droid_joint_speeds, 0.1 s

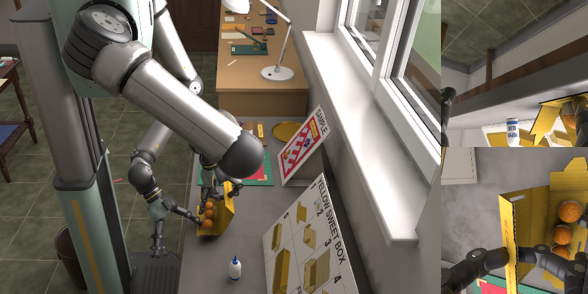R joints 58 23 -111 114 -68 -58 -6, 333 -71 114, 30 2 -95, -95 -5 -30, 1, tips 0 -14 127, 23 87 141, 0 5 131, -23 78 145. L joints 28 0 -144 79 52 -59 -39, 190 -122 5, 53 -42 -73, 71 69 13, 126, tips 0 76 145, 23 -103 129, 0 -74 147, -23 -103 129. Torso joints 880. Base. Camera 294 -985 963, 2 81 -58, 100 -3 -1

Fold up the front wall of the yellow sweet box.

[0.15, 0.19, -0.10, -0.13, 0.60, 0.47, -1.01, 0.97, 0.000, -0.035, 0.003, 0.000, 0.012, -0.002, 0.000, 0.030, 0.002, 0.000, 0.000, 0.000, -0.17, -0.05, -0.09, -0.25, 0.36, 0.12, -0.33, 0.07, 0.000, 0.000, 0.000, 0.000, 0.000, 0.000, 0.000, 0.000, 0.000, 0.000, 0.000, 0.000, 0.006, 0.000, 0.000, 0.00]
